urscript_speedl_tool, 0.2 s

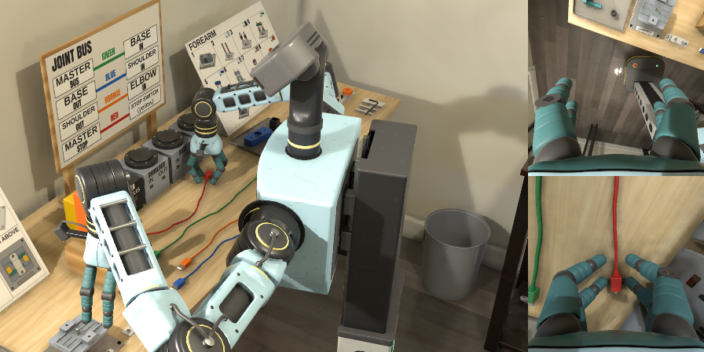R -135 1205 1824, 0 100 -4, -99 1 13, 24, tips 19 -20 131, 19 20 131, -19 21 131, -19 -21 131. L -238 908 1015, 0 100 0, 25 0 97, 112, tips 19 66 131, 19 -66 131, -19 -66 131, -19 66 131. Base. Camera 1221, 1 55 84, 100 -2 0

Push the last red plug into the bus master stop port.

speedl(in_tool([0.002, -0.001, 0.003, 0.00, 0.00, 0.00]), a=5) # right
rq_move(217) # right
set_thumb([0.000, 0.008, 0.000]) # right
set_index([0.000, -0.008, 0.000]) # right
set_middle([0.000, -0.006, 0.000]) # right
set_ring([0.000, 0.007, 0.000]) # right
speedl(in_tool([-0.001, -0.002, 0.000, 0.00, 0.00, 0.00]), a=5) # left
rq_move(0) # left
set_thumb([0.000, 0.000, 0.000]) # left
set_index([0.000, 0.000, 0.000]) # left
set_middle([0.000, 0.000, 0.000]) # left
set_ring([0.000, 0.000, 0.000]) # left
set_base([0.000, 0.000, 0.00])
